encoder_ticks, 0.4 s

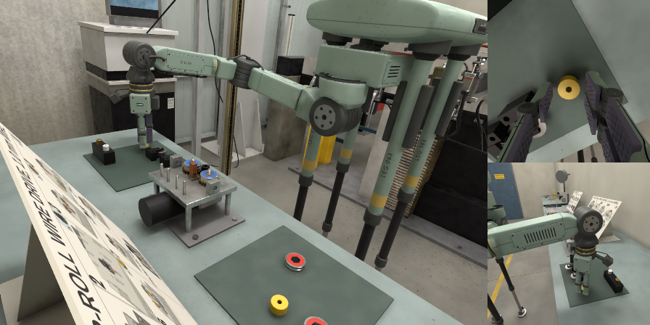R joints 87 98 -82 89 -82 98 33, 636 -371 37, 0 0 -100, -50 -86 0, 37. Torso joints 618. Base. Camera 958 459 390, -60 -68 -43, -77 63 9
3038,3161,1111,3060,1112,3162,2425,37,618,0,0,2048

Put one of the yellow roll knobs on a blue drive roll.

3040,3155,1105,3065,1105,3154,2427,34,618,0,0,2048
